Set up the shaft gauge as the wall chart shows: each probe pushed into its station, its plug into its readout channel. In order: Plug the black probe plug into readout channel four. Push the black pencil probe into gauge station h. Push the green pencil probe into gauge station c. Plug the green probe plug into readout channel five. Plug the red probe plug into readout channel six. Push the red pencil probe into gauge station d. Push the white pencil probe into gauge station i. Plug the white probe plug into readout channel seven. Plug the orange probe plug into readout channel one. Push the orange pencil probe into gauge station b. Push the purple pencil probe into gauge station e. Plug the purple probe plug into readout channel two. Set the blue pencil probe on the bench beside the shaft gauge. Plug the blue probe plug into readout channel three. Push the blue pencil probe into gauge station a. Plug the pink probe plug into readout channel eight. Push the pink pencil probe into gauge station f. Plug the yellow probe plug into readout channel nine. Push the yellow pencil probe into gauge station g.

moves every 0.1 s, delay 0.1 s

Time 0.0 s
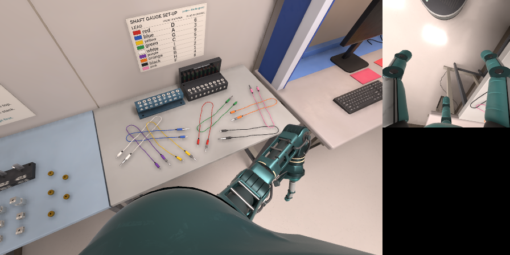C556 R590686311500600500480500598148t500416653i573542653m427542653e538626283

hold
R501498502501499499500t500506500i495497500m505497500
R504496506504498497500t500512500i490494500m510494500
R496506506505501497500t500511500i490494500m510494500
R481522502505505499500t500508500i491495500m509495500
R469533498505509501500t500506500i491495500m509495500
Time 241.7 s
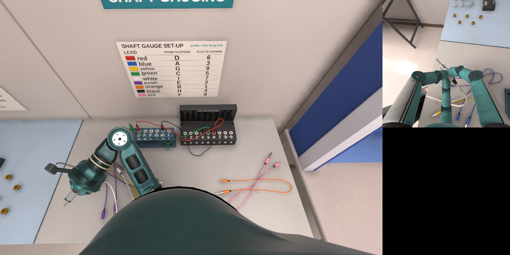C556 R409650288435575487520533592003t500496647i511507651m488507651e482645264

R516535522529502499500i482496491m518495490
R520529525529500498500i482496491m518495490
R523523528528499498500t500500499i482496490m518495490
R525516531528497498500i482496490m518495490
R527508536528497497500i482496490m518495490
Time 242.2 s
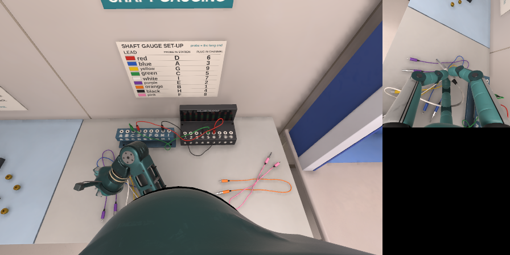C556 R420665304437573527519481596004t500496647i511507651m488507651e490648254

R530500542528497497500i482496490m518495490
R533492547528496497500t500502499i486492491m514492491
R537486552528496496500
R540481556528496494500
R544478557527496492500
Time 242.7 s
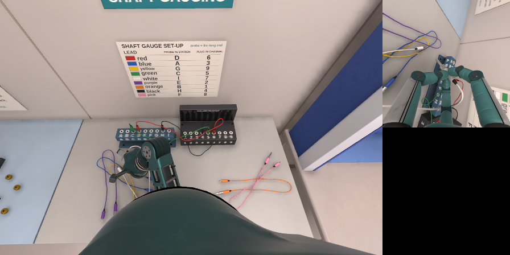C556 R439660331438555556509434575003t500496646i511507651m488507651e493647256

R548476557525494490500
R549478556523492487500t500501500i485492491
R546482553520489485500
R541487548517486483500
R533494542512483482500
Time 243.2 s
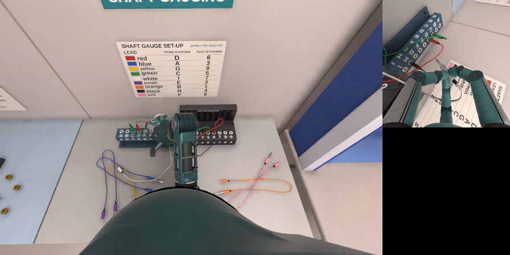C557 R464650360437545564479412542003t500496647i511506651m488507651e497643274

R524499536507481481500t500502499i485491491m515491491
R515502530503480482500
R509504524500479483500
R505506517497477484500t500502499
R502507511495478486500
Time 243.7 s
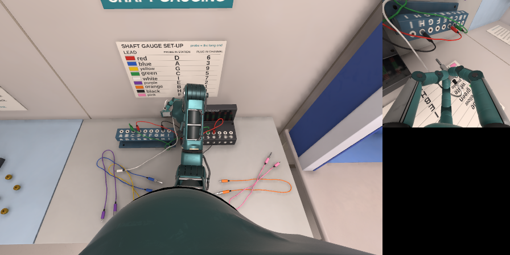C557 R473652374433563539439423521003t500497647i511507651m488507651e498631296

R501509504493480488500
R500512499493484491500
R500516494493489494500
R501519493494493496500
R501516495
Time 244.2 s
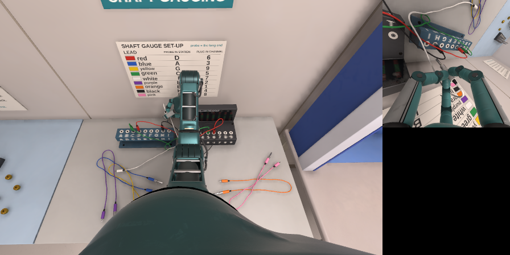C557 R473660373436576512425435511003t500497647i511507651m488507651e497623304

R500511497499500500500
R500506498
hold
hold
hold
